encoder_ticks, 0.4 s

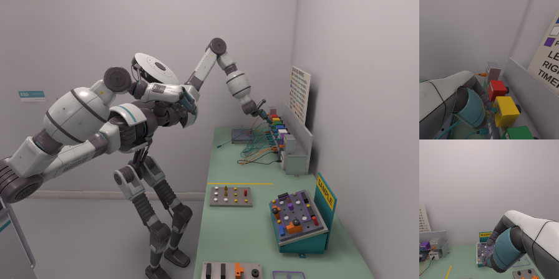R joints 113 80 -34 133 105 -66 61, 494 -205 524, 11 62 -78, 95 15 26, 9, tips 21 37 153, 23 79 155, 9 54 92. L joints 33 133 -52 128 41 -59 -161, 401 796 170, 55 41 -72, 59 -81 -1, 0, tips 21 -45 153, 24 -72 155, 9 -56 79. Torso joints 392. Base. Camera 1070 -854 786, -55 74 -40, 81 58 -4
3331,2962,1661,3562,3243,1303,2739,9,21,37,153,23,79,155,9,54,92,2421,3566,1461,3500,2513,1380,219,0,21,-45,153,24,-72,155,9,-56,79,392,0,0,2048

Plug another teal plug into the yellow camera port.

3331,2960,1661,3562,3242,1302,2739,9,21,36,153,23,79,155,9,54,92,2421,3566,1461,3501,2511,1382,219,0,20,-45,153,24,-73,156,9,-56,79,392,0,0,2048
